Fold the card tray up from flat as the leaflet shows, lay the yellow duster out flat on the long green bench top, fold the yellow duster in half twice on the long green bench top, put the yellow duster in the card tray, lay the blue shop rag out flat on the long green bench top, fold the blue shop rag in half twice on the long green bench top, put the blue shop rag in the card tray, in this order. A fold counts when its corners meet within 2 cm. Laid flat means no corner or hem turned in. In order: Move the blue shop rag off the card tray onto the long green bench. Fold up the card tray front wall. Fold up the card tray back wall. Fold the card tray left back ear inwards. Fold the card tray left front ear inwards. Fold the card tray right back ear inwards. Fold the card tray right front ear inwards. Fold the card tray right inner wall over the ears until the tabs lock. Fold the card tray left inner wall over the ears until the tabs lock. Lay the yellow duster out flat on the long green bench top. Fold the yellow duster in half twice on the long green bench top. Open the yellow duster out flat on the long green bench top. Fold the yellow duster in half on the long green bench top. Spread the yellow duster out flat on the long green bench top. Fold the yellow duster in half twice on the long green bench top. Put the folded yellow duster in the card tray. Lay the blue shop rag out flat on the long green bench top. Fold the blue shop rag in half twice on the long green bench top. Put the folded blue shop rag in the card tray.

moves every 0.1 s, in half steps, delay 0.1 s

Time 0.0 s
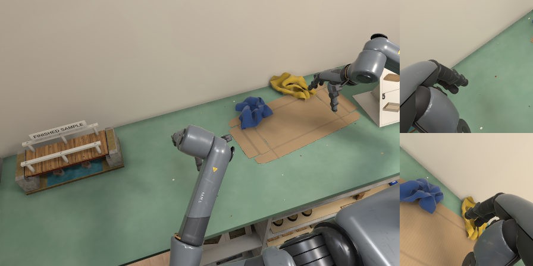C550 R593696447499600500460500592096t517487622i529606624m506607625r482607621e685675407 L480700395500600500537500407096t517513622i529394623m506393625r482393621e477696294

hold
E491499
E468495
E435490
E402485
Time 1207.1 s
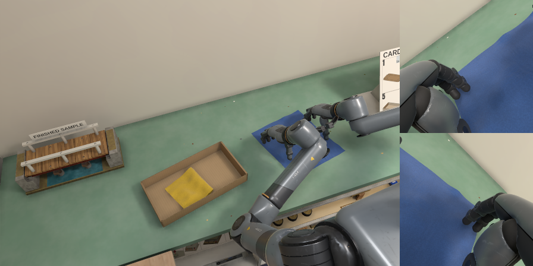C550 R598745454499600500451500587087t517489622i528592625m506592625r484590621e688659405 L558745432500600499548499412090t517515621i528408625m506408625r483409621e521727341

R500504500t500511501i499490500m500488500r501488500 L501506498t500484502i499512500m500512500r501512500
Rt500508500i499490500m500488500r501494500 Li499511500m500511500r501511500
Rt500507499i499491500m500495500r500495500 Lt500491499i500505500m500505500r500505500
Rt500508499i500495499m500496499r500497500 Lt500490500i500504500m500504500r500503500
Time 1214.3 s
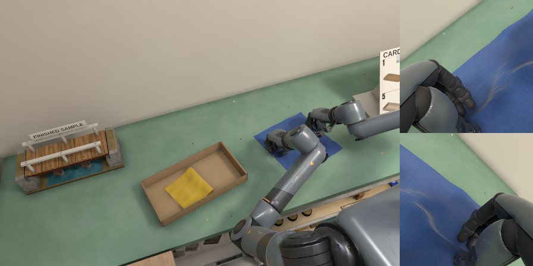C550 R598750454499600499451500587011t516532624i525560625m506559625r486558621e687663407 L559750431501600500548500412018t516474624i525440625m506441624r487443621e521728339

Ri500495500m500495500r500494500 L497510503t501492499i500505500m500505500r501506500
Rt500504500i500495500m500495500r501494500 Lt501494500i500505500m500505500r501506499
Rt500506500i500495500m500495500r501494500 Lt501495500i500505500m500505500r500505499
Rt500507500i499495500m500495500 Lt500495500i500505500m500505500
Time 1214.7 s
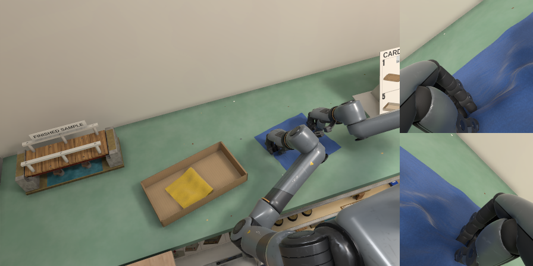C550 R598750454499600499451500587001t517537624i524555625m506553625r487551621e687663407 L558750432500600500548500412005t517467624i524445625m506447624r487450621e521728339

Rt500502499i499493499m500494499 Lt500494500i500505500m500505500
Rt501507498i500495499m500497499 Lt500493500i500505499
Rt501515495i499491497m500495497 Lt500492500
R502512501498500499500t502522493i499490496m500494497 Lt501491497i500505498m500503498
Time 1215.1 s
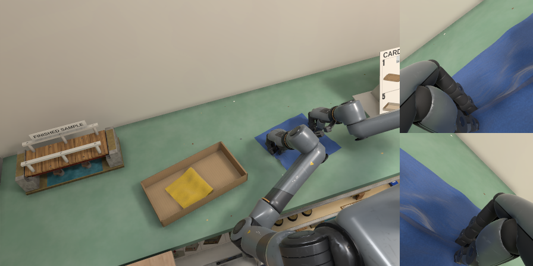C550 R597750454499600500451500587000t516535625i524552626m506551626r487548621e687663407 L558749431500600500548500412000t517466625i524448625m506451625r487453620e521728339

Rt503524492i499489495m500493496 Lt501484495i499510497m500506498
Lt502478492i499513495m500507496
R502508501 L499508502t502478493m500507497
R502502501 L499502502
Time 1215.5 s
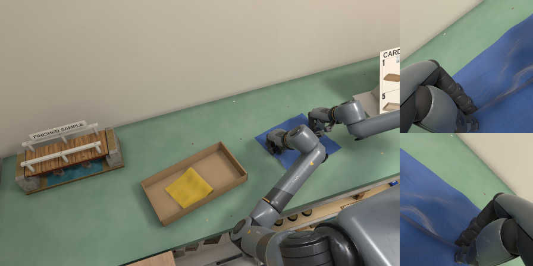C550 R597750454499600499451500587000t516536625i524551625m506552626r487548621e687663407 L559749431500600500548500412000t517466625i524450625m506451625r487453620e521728339

R502492501 L499492502
R500478500 L499480502500502500500
R499468497 L501468498500502500500
R500464496500498500500 L500464496
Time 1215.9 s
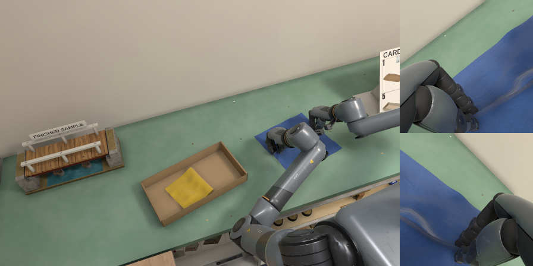C550 R598747454499600499451501587000t516536625i524550625m506553626r487548621e687661406 L558747432500600500547500412000t516465625i524450625m506450626r487453620e521728339

R502466494 L500466494
R500468494499500497500 L502468494498500499500
R500470494 L503468493
R499470491498500499500 L501470492498500499500
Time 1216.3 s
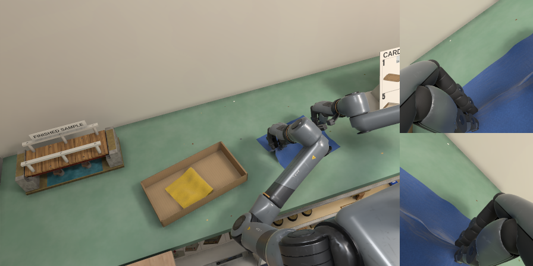C550 R598740453500600499451501587000t516536625i524550625m506553626r487548621e689658405 L559739431501600499547499412000t516465625i524450625m506450626r487453620e521727341

R500468489 L500470489
R501468487498500499500 L500470489497500501500
R499470487 L501470487
R499472487498500499500 L501470487498500499500
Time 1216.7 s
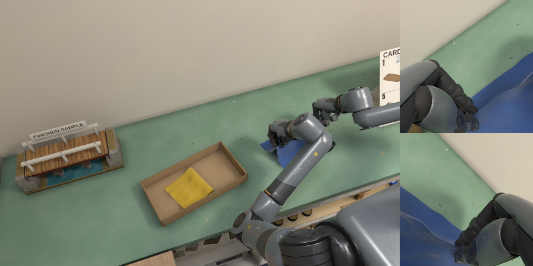C550 R598733451500600498451502587000t516536625i524550625m506553626r487548621e690654403 L559733428500600498547498412000t516465625i524450625m506450626r487453620e522726343

R501472487 L501470487e492490510
R500472485498500499500 L502472486498500499500e479482513
R501472483497500497500 L501472483496500498500e478482512
R501472481 L501474481
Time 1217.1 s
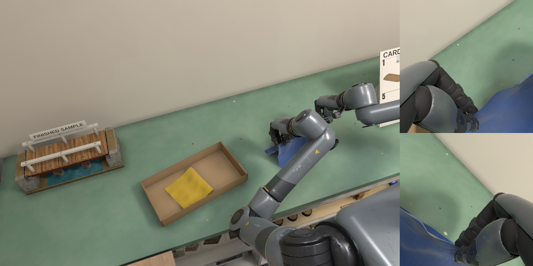C550 R598727447501600496451504587000t516536625i524550625m506553626r487548621e692652401 L559726425501600497547497412000t516465625i524450625m506450626r487453620e520723345

R502474479496500498500 L501474481496500498500
R503476477 L502476479e493492506
R502478479498500499500 L504474480498502499500e460468514
R500480478497500497500 L505478483499502497500e418430525
